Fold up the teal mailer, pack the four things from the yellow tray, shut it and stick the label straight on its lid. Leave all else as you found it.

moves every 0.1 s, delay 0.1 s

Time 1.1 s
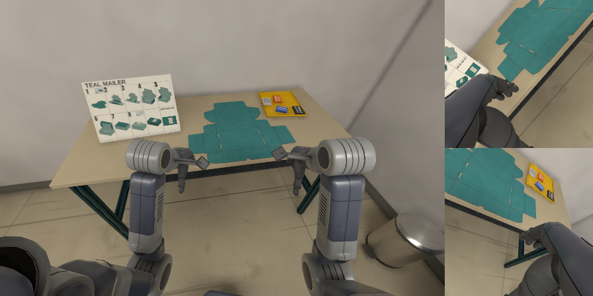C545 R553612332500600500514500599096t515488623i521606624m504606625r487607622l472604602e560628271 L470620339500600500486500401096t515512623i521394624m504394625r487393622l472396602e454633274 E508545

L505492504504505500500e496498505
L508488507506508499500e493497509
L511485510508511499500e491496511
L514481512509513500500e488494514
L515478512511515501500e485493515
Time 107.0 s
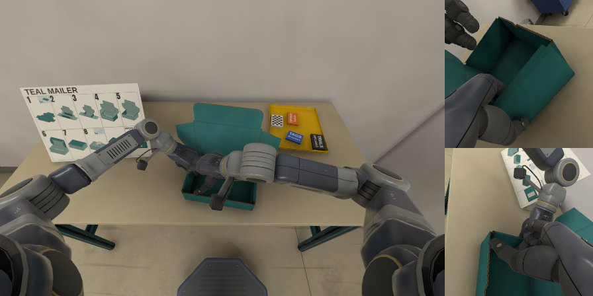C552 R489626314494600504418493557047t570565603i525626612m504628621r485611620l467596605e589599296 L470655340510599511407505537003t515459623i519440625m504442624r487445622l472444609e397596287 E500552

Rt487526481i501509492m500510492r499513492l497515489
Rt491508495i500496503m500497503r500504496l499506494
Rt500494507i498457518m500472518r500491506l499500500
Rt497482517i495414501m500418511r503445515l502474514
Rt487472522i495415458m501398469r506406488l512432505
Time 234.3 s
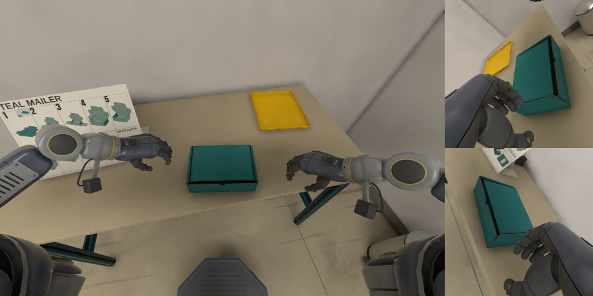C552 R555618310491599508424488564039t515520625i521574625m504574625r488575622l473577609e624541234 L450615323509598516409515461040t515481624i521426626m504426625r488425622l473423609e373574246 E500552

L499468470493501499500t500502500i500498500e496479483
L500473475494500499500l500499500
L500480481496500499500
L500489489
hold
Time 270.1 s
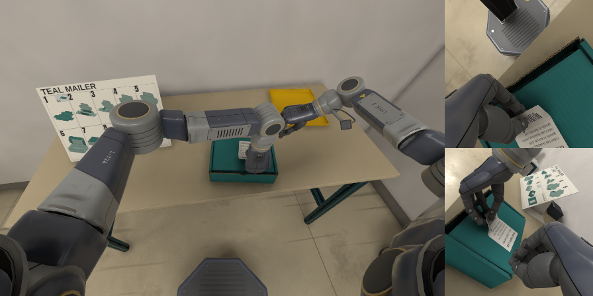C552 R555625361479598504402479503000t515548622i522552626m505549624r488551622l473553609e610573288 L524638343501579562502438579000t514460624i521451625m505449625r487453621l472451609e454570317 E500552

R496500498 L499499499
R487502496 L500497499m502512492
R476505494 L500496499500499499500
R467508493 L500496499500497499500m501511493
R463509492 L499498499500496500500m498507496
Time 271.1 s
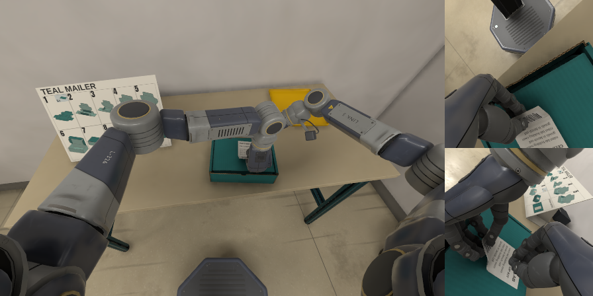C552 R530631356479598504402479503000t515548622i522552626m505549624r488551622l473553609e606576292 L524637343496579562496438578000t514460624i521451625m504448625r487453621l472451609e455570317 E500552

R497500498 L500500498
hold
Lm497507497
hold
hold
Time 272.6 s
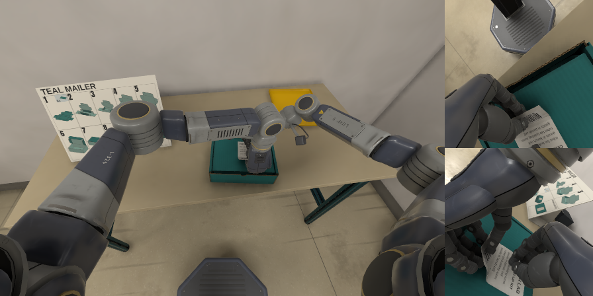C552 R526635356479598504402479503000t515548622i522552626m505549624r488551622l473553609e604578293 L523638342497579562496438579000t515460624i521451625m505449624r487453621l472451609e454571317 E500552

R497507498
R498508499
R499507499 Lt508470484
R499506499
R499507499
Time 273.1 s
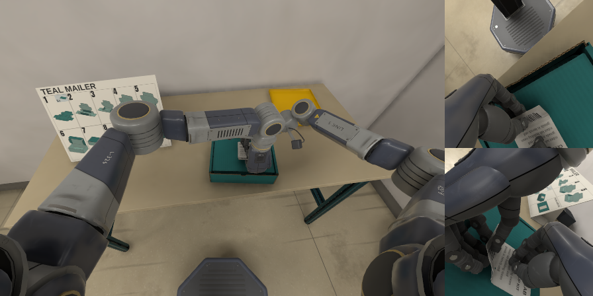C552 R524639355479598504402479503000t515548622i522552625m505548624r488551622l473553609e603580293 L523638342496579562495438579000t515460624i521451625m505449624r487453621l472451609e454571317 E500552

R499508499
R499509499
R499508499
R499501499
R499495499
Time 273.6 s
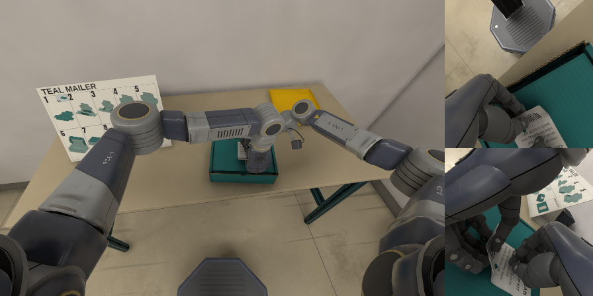C552 R524639356478597504402478503000t515548622i522552625m505548624r488551622l473553609e603581294 L523638343497579562495438578000t515460624i521451625m505449624r487453621l472451609e454571317 E500552

R499491502
R499489505
R499492510
R500497514
R500504511
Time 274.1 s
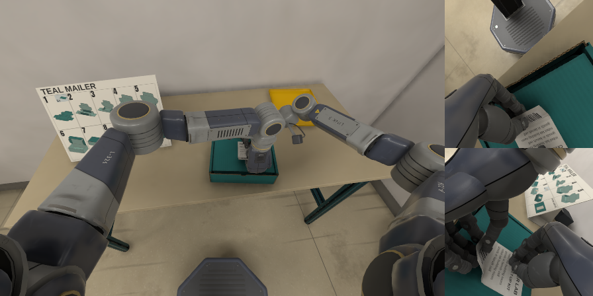C552 R525636359479598504402479503000t515548622i522552626m505549624r488551622l473553609e602578295 L523638342497579562496438579000t515460624i521451625m505449624r487453621l472451609e454570317 E500552

R499509505
R499510501
R500509500
R500508499
R500509499 Lt506477489i498518491m500507496
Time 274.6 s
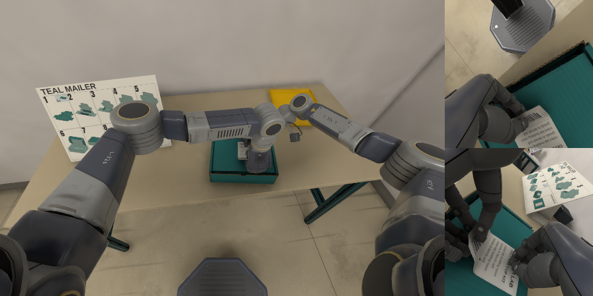C552 R525639362478598504402478503000t515548622i522552625m505549624r488551622l473553609e599580297 L523638342496579562495438578000t515460623i521451625m505449624r487453621l472451609e454571317 E500552

Lt502492498i499506498m500503499
Lt500501500i500499500m500499500r500499500l500499500
Lt500502500i500498500m500498500r500497500l500497500
Lt500502499i500496500m500496499r500496500l500496500
Lt501503499i500492501m500495500r500495500l499495500
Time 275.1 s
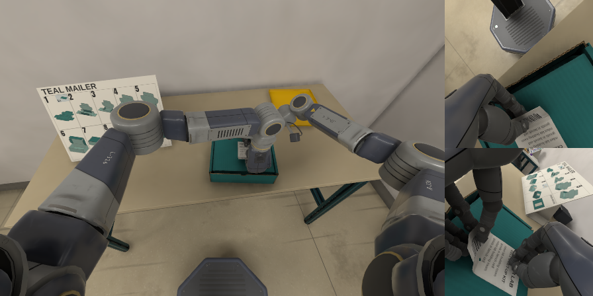C552 R525639363478597504403478503000t515548622i522552625m505549624r488551622l473553609e599581298 L523638343496579562495438578000t514463624i521451625m505448625r488452621l473450609e454571318 E500552

Lt501506500i500486500m500493501r500489500l500491500
Li501484499m499495501r500490500
Lt500501501i501485498m499496501l500494500
Li500495499m499496501l500495500
Li500500501m499496501
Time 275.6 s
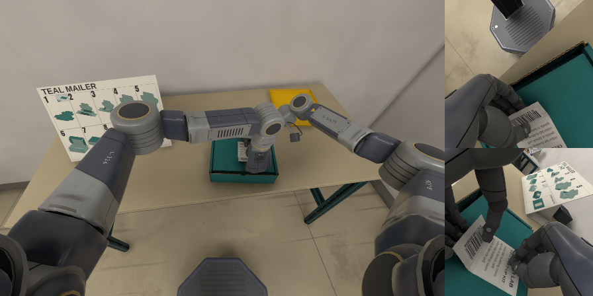C552 R525639363478597504403478503000t515548622i522552625m505549624r488551622l473553609e599581298 L523638343496579562495438578014t515469624i521437624m504442625r488440621l473440609e454571318 E500552

Li500502502m499496501
Lm500495501
Li500501501m500495501
Li500501500
Lt500504500i500497500m500491501r500496500l500496500
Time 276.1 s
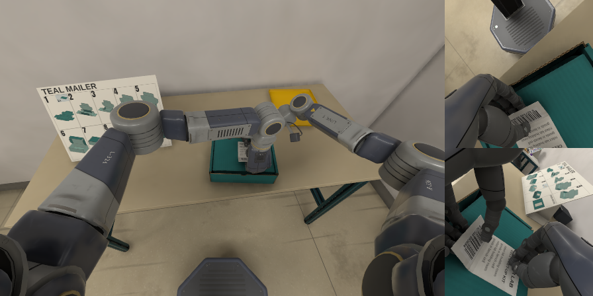C552 R525639363478597504403478503000t515548622i522552625m505549624r488551622l473553609e599581298 L523637343496579562495438578013t515467624i521439626m504441625r487439621l473437609e454571318 E500552

L500498502t500508500i500492500m500486501r500492500l500493500
L499496505t500503500i500497500m500489501r500497500l500497500
L499495507t500509500i500491500m499483501r500491500l500491500
L498495507t500503500i500497500m499489501r500497500l500497500
L498495506t500511500i500489500m500484499r500489500l500489500e503494501
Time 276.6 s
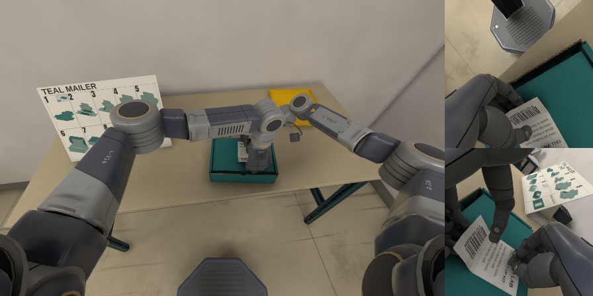C552 R525639363478597504403478503000t515548622i522552625m505549624r488551622l473553609e598581298 L524636344497579562495438579028t515473624i521433626m504428625r487432621l473430610e455570318 E500552

L499496505t500512500i500489500m500484498r500489500l500489500
L499497501m501487498l500491500
L499499498
L499500496m500496501
L499500495m500498501
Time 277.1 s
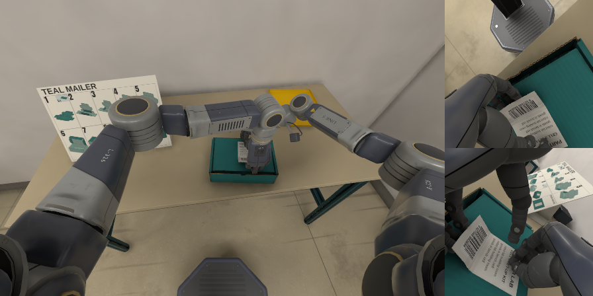C552 R525639363478597504403478503000t515548622i522552625m505549624r488551622l473553609e598581298 L523634346497579562495438579057t515487624i521419626m504411623r487419621l473417610e455568318 E500552

Lm500500502
Lm500501502
Lm500503502
Lm500503501
L498501500m500504500
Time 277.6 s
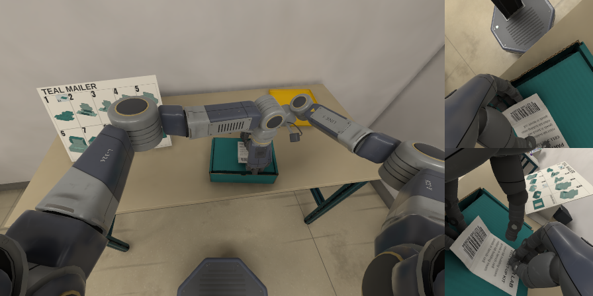C552 R525639363478597504403478503000t515548622i522552625m505549624r488551622l473553609e598581298 L523634345497579562496438579057t515488624i521419626m504413626r487418621l473417610e455568318 E500552

L499499496m500503500
R500508499 L499497493m500503500
R500500499 L497493489
R500491499 L493488486
R499486497 L486481484
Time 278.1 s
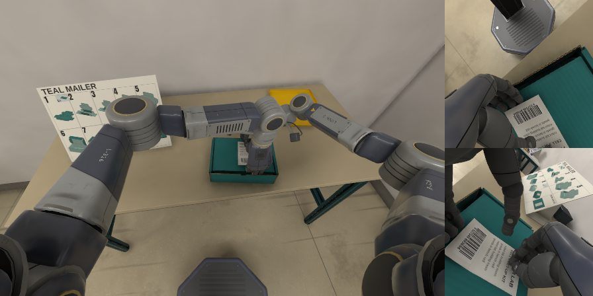C552 R525639363479598504402479503000t515548622i522552626m505549624r488551622l473553609e599580298 L523632341496579562496438579055t515488624i521419626m504418626r487418621l473417610e453568318 E500552

R499486492 L477476483
R499492486 L464478486e464487500
R498497480 L452482490e455488497
R498499474 L447485492499497500500e451492493
R498500469 L446487491497493500500e450496489
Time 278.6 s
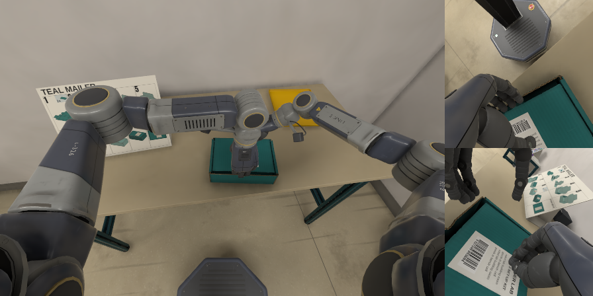C552 R525634357479598504402479503000t515548622i522552626m505549624r488551622l473553609e603578294 L507622334497578562496438578055t515488624i521419626m504418626r487418621l473417610e436562317 E500552

R499503471 L445489489495487499500e450500484
R499506476 L444491488494481498500t500503500i500497500m500497500r500497500l500496500e449501479
R499508484 L444492488493477498500e449501474
R499509492 L445492488492476498500e452503470
R499509496 L454494490493480498500e462503472
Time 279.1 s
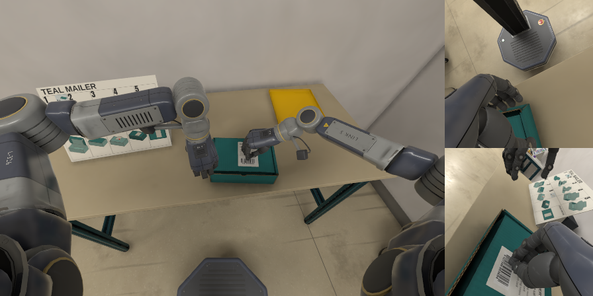C552 R524637344479598505402479503000t515548622i522552626m505549624r488551622l473553609e610578286 L476616328483584552471446579059t515490624i521417626m504416626r487416621l472413610e407561307 E500552

R500509498 L465496492495485499500e473501477
R501508500 L481497495497492500500
R501507500 L495499498499497500500
hold
R501506500
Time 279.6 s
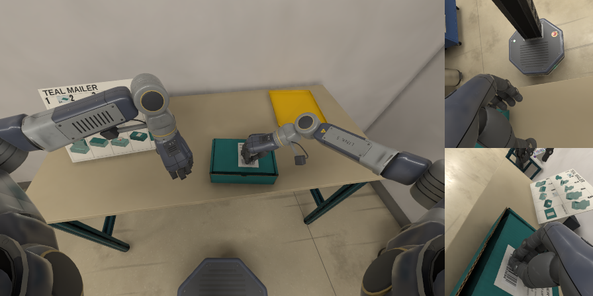C552 R525641344478598505402478503000t515548622i522552626m505549624r488551622l473553609e610581287 L460615325475588540452453574060t515491624i521416626m504415626r487416621l472413610e394563297 E500552

R500500500e500502501
R500493499
R500486499
R503482498t505526485m500492496
R515479495t503518490i498486493m500496497r500502500l499502500
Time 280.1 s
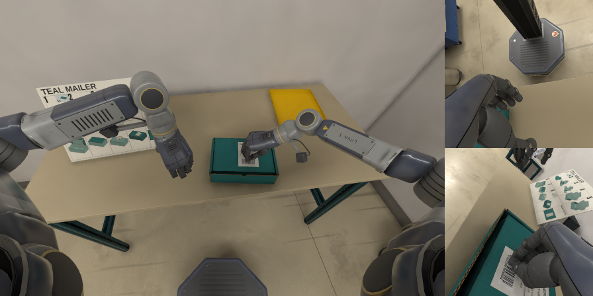C552 R524637343479598504402479503000t515548622i522552626m505549624r488551622l473553609e610579286 L460614324474588539452453574060t515491624i521416626m504415626r487416621l472413610e394562296 E500552

R529476493t502502499i499496498m500503500r500504500l499504500
R543479492t501483503i500511501m500511501r500509499l500510500
R553484489t500489503i500504500m500507501r500505500l500505500
R557486488t500483502i500510500m500511501r500511500l500509500
R557486489t500495500i499502499m500504500r500503500l500503500
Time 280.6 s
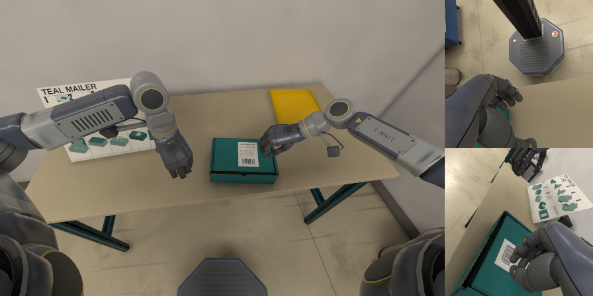C552 R543626340479598505402479503005t515538624i522559626m504557625r488558621l472561609e618573274 L460614324474588540452453574060t515491624i521416626m504415626r487416621l472413610e394562297 E500552

R556486489t500489500i499510500m500511500r500509500l500509500 L499500499
R554487489t500497500i499503500m500503500r500502500l500503500
R547489491t500490500i500510500m500510500r500510500l500510500
R536491493t500487500i500513500m500513500r500511500l500514500
R519495496r500511500l500512500
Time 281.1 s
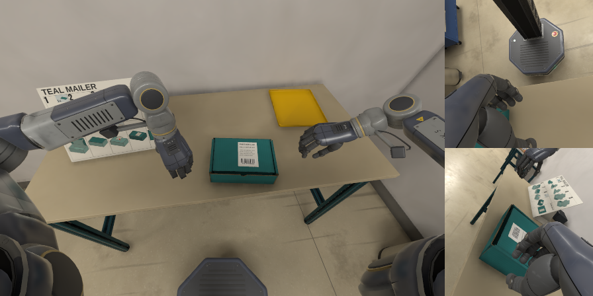C552 R573619334479598505402479503025t515527624i521567625m504567625r487567622l472569609e624569260 L460614325474588540452453574060t515491624i521416626m504415626r487416621l472413610e394562297 E500552

Rr500507500
Rt500497500r500504500l500502500
hold
hold
hold
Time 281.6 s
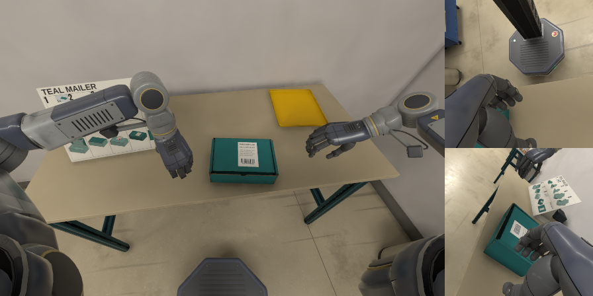C552 R578618333479598504402479503049t515515624i521579625m504579625r487580622l472582609e624568259 L460614325474588539452453574060t515491624i521416626m504415626r487416621l472413610e394562297 E500552

hold
hold
hold
hold
hold
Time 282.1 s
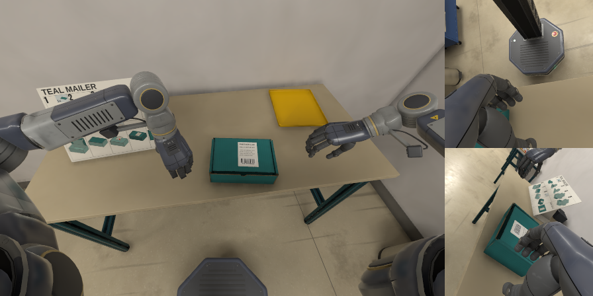C552 R578618333479598504402479503050t515514624i521579625m504579625r487580622l472582609e624568259 L460614325474588539452453574060t515491624i521416626m504415626r487416621l472413610e394562297 E500552

hold
hold
hold
hold
hold
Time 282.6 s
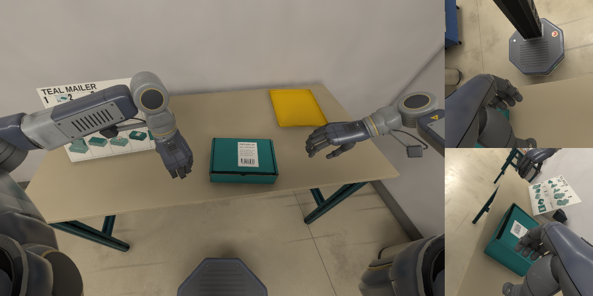C552 R578618333479598504402479503050t515514624i521579625m504579625r487580622l472582609e624568259 L460614325474588539452453574060t515491624i521416626m504415626r487416621l472413610e394562297 E500552

done
